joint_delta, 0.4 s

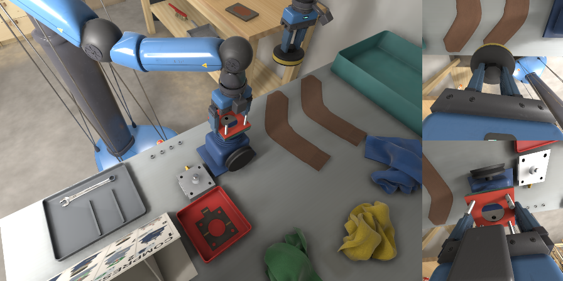R joints -17 42 57 0 -99 45, 643 -38 1040, 0 0 -100, -46 -89 0, 92. L joints 8 49 56 0 -105 135, 689 298 1107, 0 0 -100, -60 -80 0, 36. Torso joints 829. Base. Camera 830 -452 1589, -29 49 -82, 86 51 0

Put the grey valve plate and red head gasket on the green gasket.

R500502495501501500502 L500500501500499500464 B500500500
